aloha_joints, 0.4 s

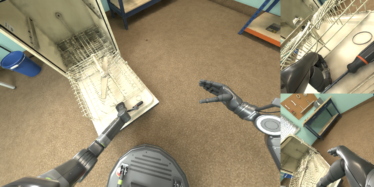R joints 24 43 -4 113 92 -36 37, 561 -191 375, 10 97 -24, 98 -14 -15, 96, tips 15 -12 123, 21 106 124, 4 106 125, -13 107 122, -28 104 102. L joints 28 16 -25 76 -32 -56 81, 504 286 -3, 1 11 -99, -78 -62 -8, 4, tips 17 -34 107, 18 -61 108, 7 -44 74, -10 -41 66, -21 -39 59. Torso joints 6. Camera 328 18 801, 39 17 -91, 18 -98 -11
[0.487, 0.273, -0.434, 1.321, -0.558, -0.982, 1.406, 0.04, 0.017, -0.034, 0.107, 0.018, -0.061, 0.108, 0.007, -0.044, 0.074, -0.010, -0.041, 0.066, -0.021, -0.039, 0.059, 0.414, 0.758, -0.061, 1.966, 1.606, -0.628, 0.648, 1.00, 0.015, -0.012, 0.123, 0.021, 0.106, 0.124, 0.004, 0.106, 0.125, -0.013, 0.107, 0.122, -0.028, 0.104, 0.102, 0.006]

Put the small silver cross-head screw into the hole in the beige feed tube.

[0.492, 0.264, -0.428, 1.295, -0.573, -0.967, 1.435, 0.04, 0.018, -0.034, 0.107, 0.018, -0.060, 0.108, 0.007, -0.044, 0.074, -0.010, -0.041, 0.066, -0.022, -0.040, 0.059, 0.416, 0.758, -0.062, 1.965, 1.605, -0.629, 0.649, 1.00, 0.015, -0.012, 0.123, 0.021, 0.106, 0.124, 0.004, 0.106, 0.125, -0.013, 0.107, 0.122, -0.028, 0.104, 0.102, 0.005]
